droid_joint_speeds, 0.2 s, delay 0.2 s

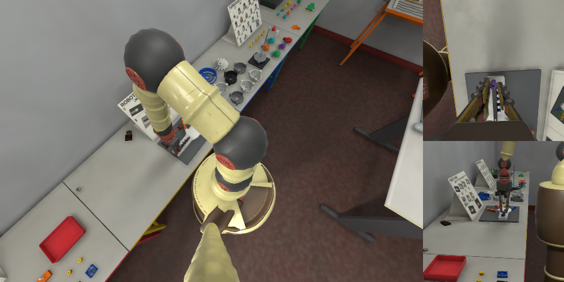R joints -3 5 49 113 0 13 -92, 392 19 82, 0 0 -100, 100 7 0, 19. Torso joints 253. Camera 14 146 971, 26 -31 -91, -77 -64 0

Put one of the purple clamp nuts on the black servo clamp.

[-0.01, 0.02, 0.01, -0.01, 0.00, -0.02, 0.01, 1.00, 0.000]
